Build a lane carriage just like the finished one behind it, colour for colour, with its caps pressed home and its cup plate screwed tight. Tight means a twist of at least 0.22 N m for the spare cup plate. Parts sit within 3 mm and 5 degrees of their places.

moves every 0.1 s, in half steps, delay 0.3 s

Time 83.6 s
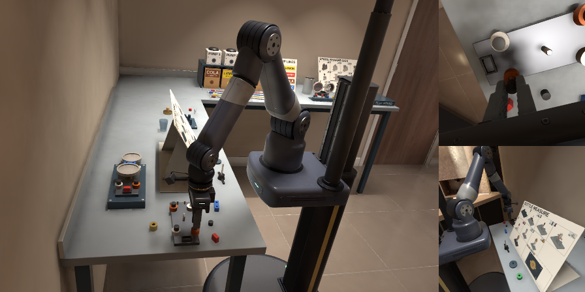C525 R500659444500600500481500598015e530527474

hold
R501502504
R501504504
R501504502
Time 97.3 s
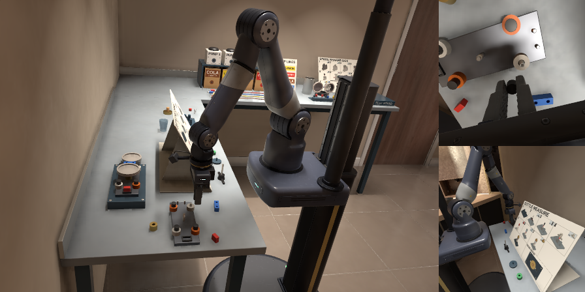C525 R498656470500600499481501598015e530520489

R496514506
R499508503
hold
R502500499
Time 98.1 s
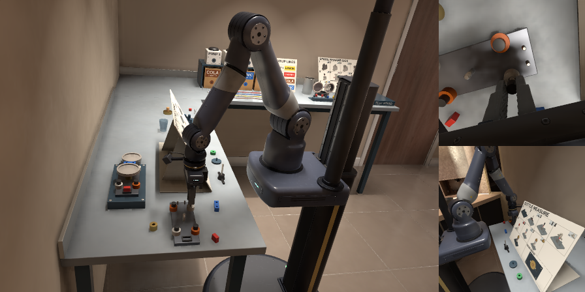C525 R494659473500600500481500598015e524523490

R501502502
R499502503
R498502501
R500504500
R501504502
R501502502
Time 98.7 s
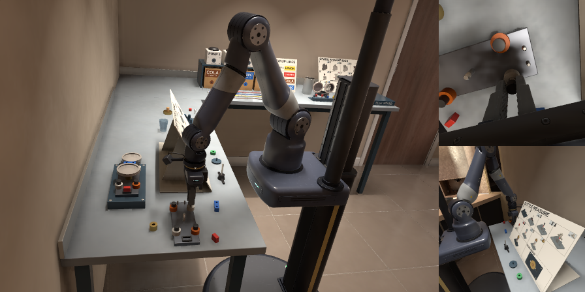C525 R494660473500600500481500598015e524523490

R501502502
R501504502
R501504502
R501504502
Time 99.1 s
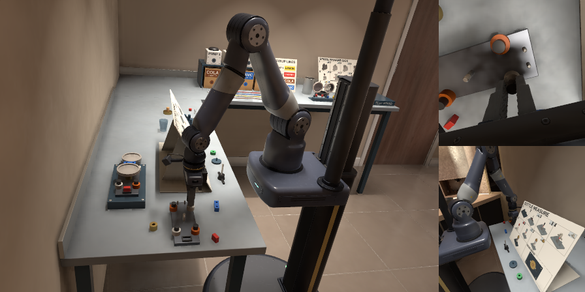C525 R494660473500600500481500598015e523524489

R500504500
R502502499
R503502501
R501502502
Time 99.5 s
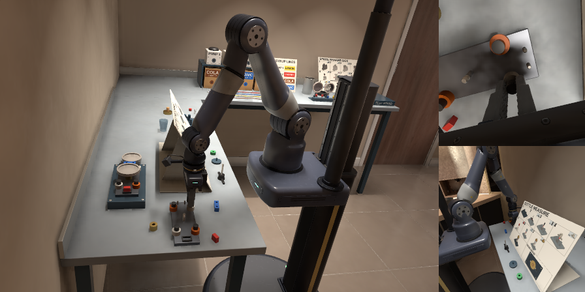C525 R494661473500600500481500598015e522525489

R501504502
hold
R501504502
R501506502
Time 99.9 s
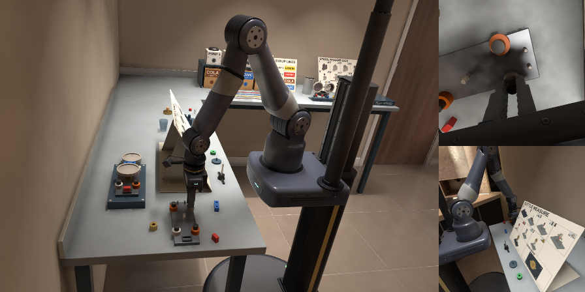C525 R494662473500600500481500598015e522525488

R501508502
R501510502
R500510500
R500512500
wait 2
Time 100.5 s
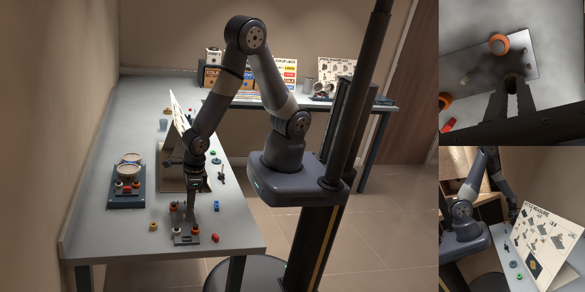C525 R494663473500600500481500598015e522526488

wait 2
R500508500
R500506500
R500502500
R500500500
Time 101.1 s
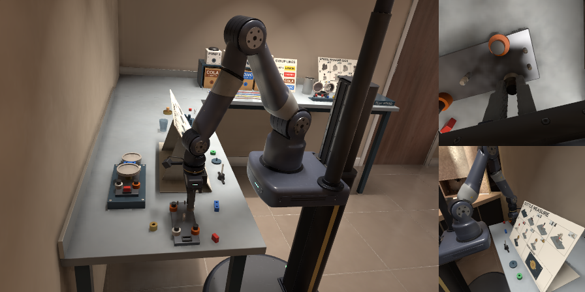C525 R494663473500600500481500598015e521526488

hold
R500498500
hold
R500496500
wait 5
R501498502
hold
hold
hold
hold
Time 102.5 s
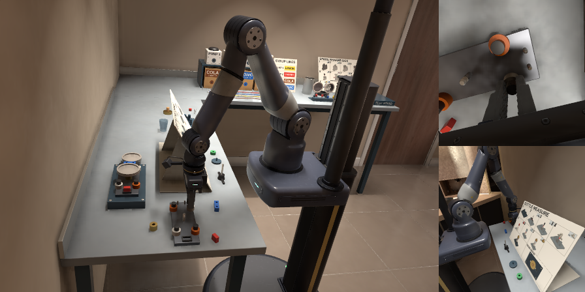C525 R494663473500600500481500598015e522526488

hold
hold
hold
R501498502500500500517
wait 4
R500494500
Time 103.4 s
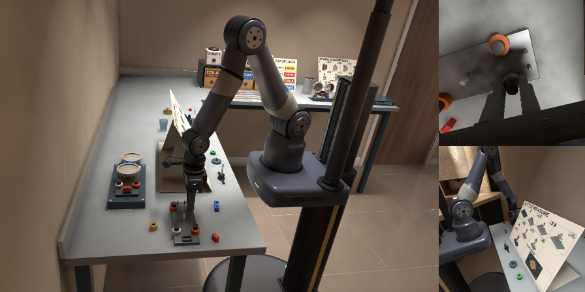C525 R494663473500600500481500598022e522526488

R500486500
R500478500
R503472501
R503476501
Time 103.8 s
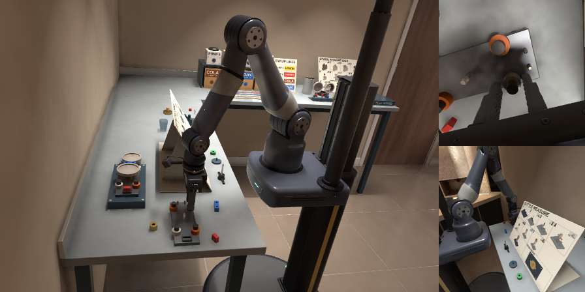C525 R494662473500600500481500598032e522525488

R501482502
hold
hold
hold
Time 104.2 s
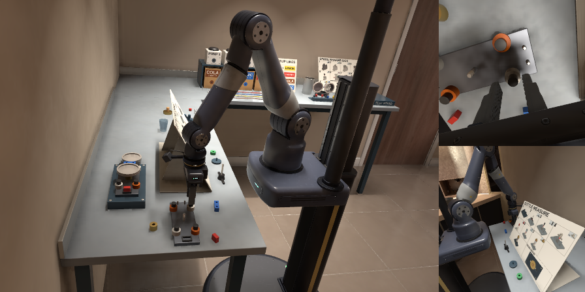C525 R494657473500600500481500598032e525522490

hold
R503498501500504500500
R505498502500508500500
R509498501500514500500
R513498501500522500500
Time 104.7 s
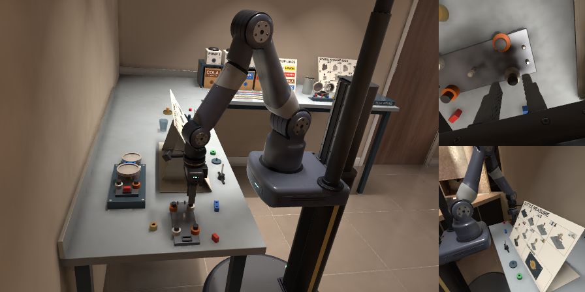C525 R494656473500600500481500598032e526522491

R516496503500530500500
R518496504500534500500
R520498503500534500500
R520498503500536500500
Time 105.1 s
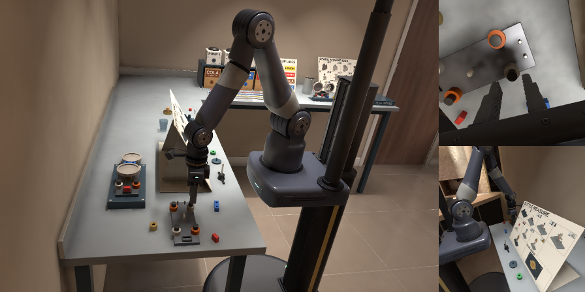C525 R496656473500600500495500600032e527521491

R520496501498536501500
R518496502498536501500
R519498506500536500500
R519498506500536500500
